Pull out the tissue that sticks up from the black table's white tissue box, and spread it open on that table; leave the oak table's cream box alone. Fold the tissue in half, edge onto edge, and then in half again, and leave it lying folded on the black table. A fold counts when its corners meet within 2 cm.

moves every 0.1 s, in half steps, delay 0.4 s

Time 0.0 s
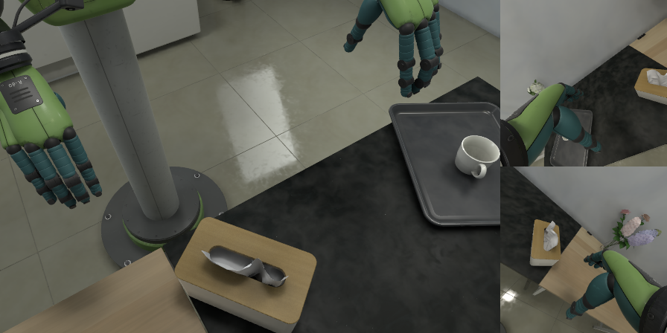C553 R439604329500600500557500418096t515488623i521606624m504606625r487607622l472604602e344576327 L544588360500600500444500583096t515512623i521394624m504394625r487393622l472396602e542581454

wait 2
Li501500500r500511501l500502501
Li502500500m501500500r500542494l502524507
Lm502500500r502564467l506554496
Lr503553448l507562468
Li501500500r502525453l504539454
Lr501504475l501512464
Ll501500483
Lr500500497l501500495
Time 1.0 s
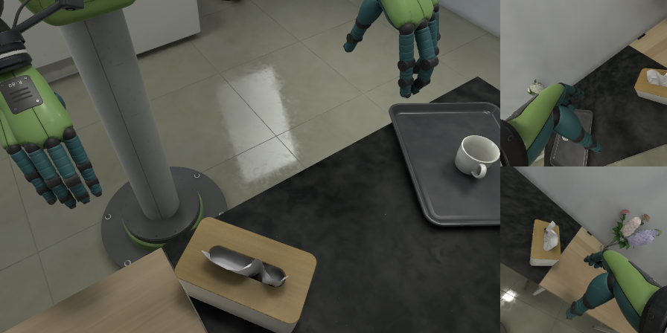C553 R439604329500600500557500418096t515488623i521606624m504606625r487607622l472604602e344576327 L544588360500600500444500583096t515512623i523395624m505394625r488435615l474421609e542581454

Ll501500496
Ri501500500r500489501l500498501 Ll500500498
Ri502500500m501500500r500458494l502476507
Rm502500500r502436467l506446496
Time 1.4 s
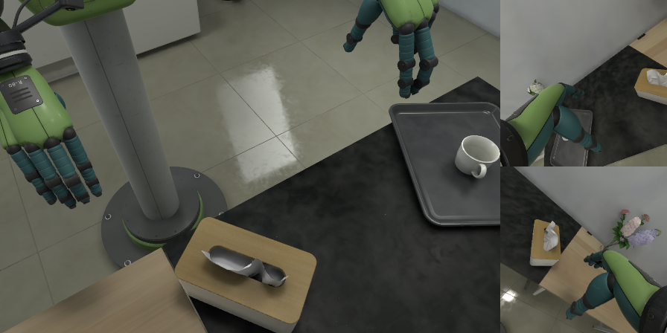C553 R439604329500600500557500418096t515488623i521606624m504606625r487607622l472604602e344576327 L544588360500600500444500583096t515512623i524395624m506394625r490460568l478461563e542581454

Rm502500500r503447447l507438468
Ri501500500r502476454l504461454
Rr501496475l502487462
Rl500501484
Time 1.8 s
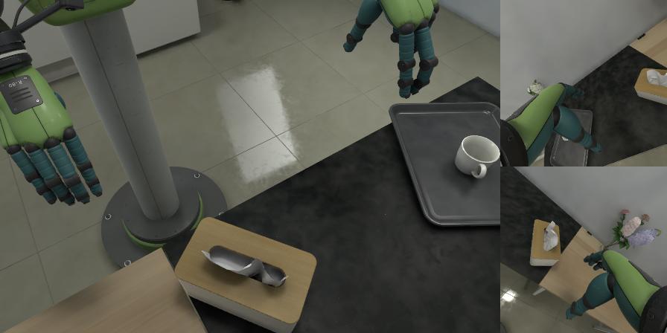C553 R439604329500600500557500418096t515488623i522605624m504606625r487592623l472599605e344576327 L544588360500600500444500583096t515512623i524395624m506394625r490460566l479461560e542581454

Ri500498501r500500496l501500495 Li500502501
R508502497497490500500t500506501i500491501m500494500l501500497 L496504493500504500500t500494501i500509501m500506500
R520506494496476501500t500511501i500486501m500488500 L490510485499508499500t500489501i500514501m500512500
R525510491494468500500t500511501i500488500m500488500l500500499 L484518473499512496500t500489501i500512500m500512500
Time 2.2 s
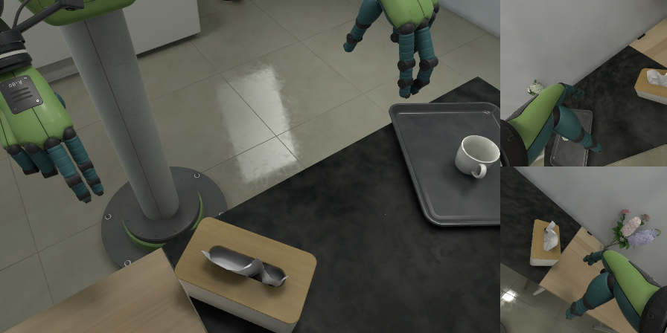C553 R439604329500600500557500418096t515488623i524605624m506606625r490540570l478539566e344576327 L544588360500600500444500583096t515512623i524395624m506394625r490460566l478461560e542581454

R528512491494464500500t500512500i500490499m500488500 L478522465498518493500t500488500i500510499m500512500
R530510490494464500500t500513500i500489500m500488500 L474526458497522494500t500487500i500511500m500512500
R528510491494464500500t500513500i500488500m500488500 L472528457497522494500t500487500i500512500m500512500
R528510491493464499500t500513500i500487500m500488500 L471530455496522493500t500487500i500513500m500512500
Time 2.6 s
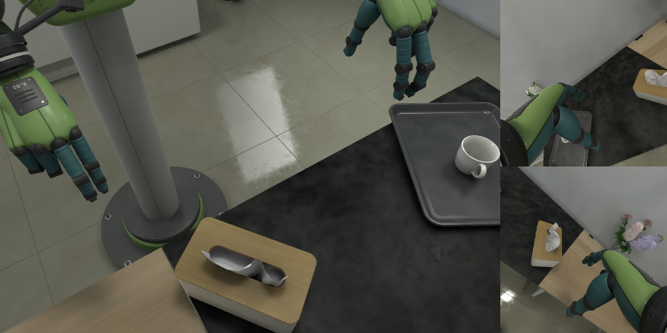C553 R441605328499600498564499423090t515493624i523596626m506601625r490540566l479539560e344576327 L543589358500600500446500584090t515507624i524404626m506399625r490460566l478461560e542582453

R527510490492464500500t500512500i500488500m500488500 L471530455496524493500t500489500i500512500m500512500
R528510491493464502500t500510500i500495500m500488500 L472530454496524493500t500490500i500505500m500511500
R528508491494464500500t500508500i500496500m500495500 L472528454496522493500t500492500i500504500m500505500
R527510490494464500500t500502500m500496500 L472530454496522493500t500498500m501504500
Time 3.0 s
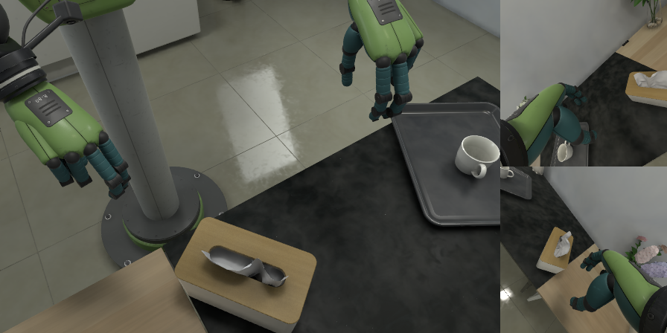C553 R447607326499600494583497444060t515509624i524582625m506585625r490540566l479539560e344577327 L538594350505600498459504591060t515491624i524418625m506415625r490460566l478461560e540585448

R528510491493466499500t500498500i500499500m500499500e513494496 L471530455497524494500t500501500i500501500m501500500
R530510490493464499500t500503499i500497499m500496499r500500499l500500499 L471530455497524494500t500497499i500503499m500504499r500500499
R527510490494464500500t500502500i500499500m500499500r500500501l501500500 L471530455496522493500t500498500i500501500m500501500r500499500
R527510490494466500500t500504500i500499500m500498500r500501500 L472530454496522493500t500497500i500501500m500502500r500500499
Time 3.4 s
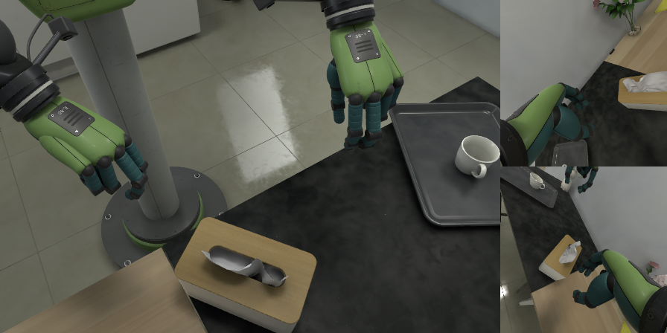C553 R454610324501599488595495469036t515521624i524572625m506572625r490540566l479539560e346577327 L532601339509599494477508597037t515479624i524428625m506428625r490460566l478461560e537588443

R528510491493464502500t500507499i500497500m500497499r500501498l501500498 L472528454496524493500t500494499i500503500m500503499r500499498l500500498
R528510491493464502500t500499500i500501500m500501500r500500501l499500500 L472528457496524493500t500500501i500499500m500499500r500500501l501500500
R528510491493464499500t500498500i500501500r500500501l500500501 L474528458496522493500t500501500i500499500m500499500r500500501
R527510490493464499500l500500501 L475528462497522494500
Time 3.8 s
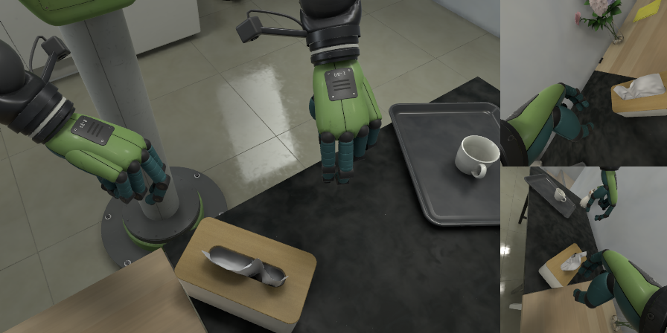C553 R460612322504599485600495496031t515523624i523569625m506569625r490540565l478539559e350577326 L526607329513599490495511599032t515477624i524431625m506430625r490460566l478461560e534591437

R527510490494464500500 L478524468497520494500
R525510491493464502500 L482524472497514494500
R521510493493466502500 L483528475
R523514494494470500500 L483532478
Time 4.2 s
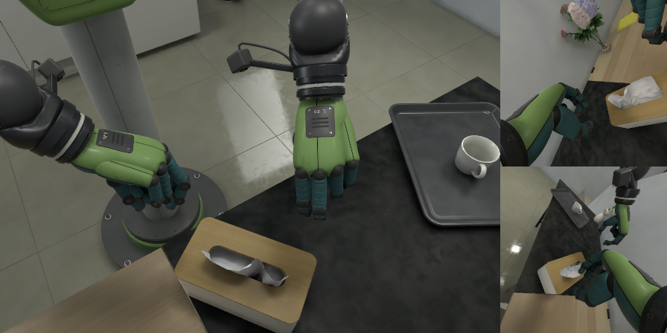C553 R466614319508598481597496524030t515525624i524570625m506569625r490540566l478539559e356577326 L520614319516598485513513598030t515475624i524430625m506430625r490460566l479461559e529593430

R524520495496476499500 L483536481
R525536497497486500500 L486538483500500500500
R527550498 L486536483
R524554501 L487532485
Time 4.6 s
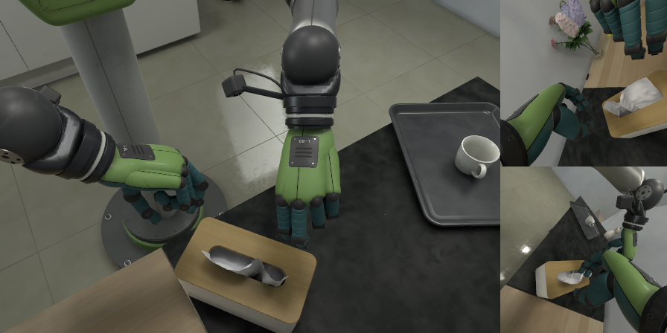C553 R472616317513597479587499549032t515523624i524570625m506570625r490541566l479539560e364579326 L515619312517597482524514596032t515476624i524430625m506430625r490460566l479461560e526594426

R518548501e519514507 L490526487
R513532501 L493516493
hold
hold
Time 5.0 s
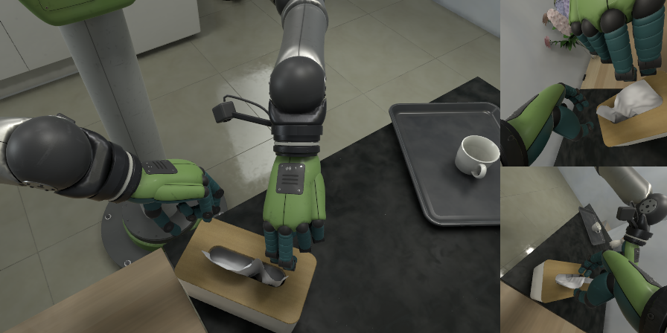C553 R478624316516597479581500559032t515523624i524570625m506570625r490541566l479539560e371582327 L512627308517597482524514596032t515476624i524430625m506430625r490460566l479461560e522597423

hold
R499502499 L501502499
R500514494 L501514493
R501528490 L500528489
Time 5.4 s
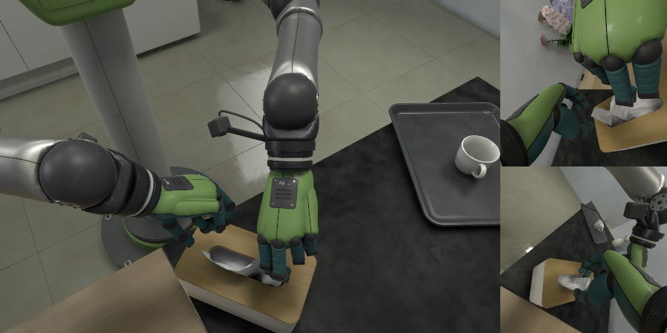C553 R481631317515597479581500559032t515523624i524570625m506570625r490541566l479539560e374585328 L510631307517597482524514596032t515476624i524430625m506430625r490460566l479461560e520599421

R503534489499498501500 L501536487
R503534489 L503536486500502500500
R503534489 L503534486
R501530490 L501528487
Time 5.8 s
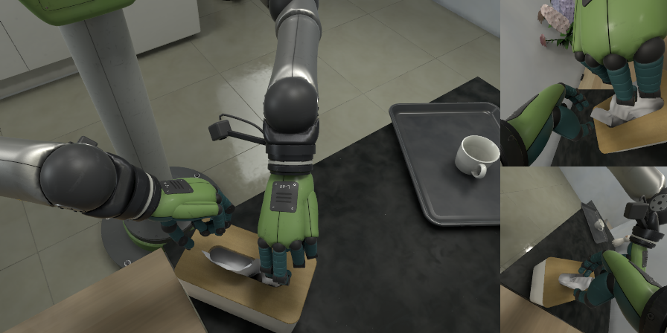C553 R481633316516597479581500559032t515523624i524570625m506570625r490541566l479539560e374585328 L510633306517597482524514596032t515476624i524430625m506430625r490460566l479461560e519599421

R500518494 L501518493e499498496
hold
hold
R500500500
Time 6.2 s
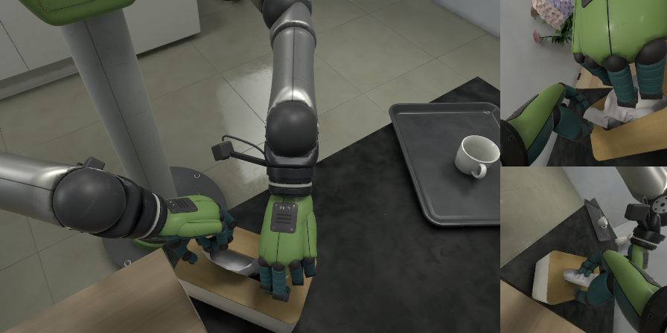C553 R481641313515597479580501559032t515523624i524570625m506570625r490541566l479539560e376588330 L511641303517597482525514596032t515476624i524430625m506430625r490460566l479461560e516600419

Rt500503500i500498500m500498500 Lt500498500i500502500m500502500
Rt500505500i500496500m500495500 Lt500496500i500504500m500504500
Lt500496500m500504500
Rt500504500i500496500m500495500 Lt500496500i500504500m500504500
Rt500503500i500496500m500495500 Lt500497500i500504500m500504500
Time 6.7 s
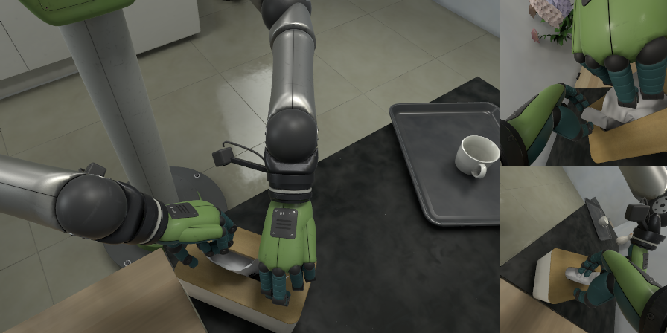C553 R481642313515597479580501559032t515523624i524570625m506570625r490541566l479539560e376589330 L511642302517597482525514596032t515476624i524430625m506430625r490460566l479461560e516600418

Rt500503500i500496500m500495500 Lt500497500i500504500m500504500
Rt500503500i500496500m500495500 Lt500497500i500504500m500504500
Rt500503500i500496500m500495500 Lt500497500i500504500m500504500
Rt500503500i500496500m500495500 Lt500497500i500504500m500505500
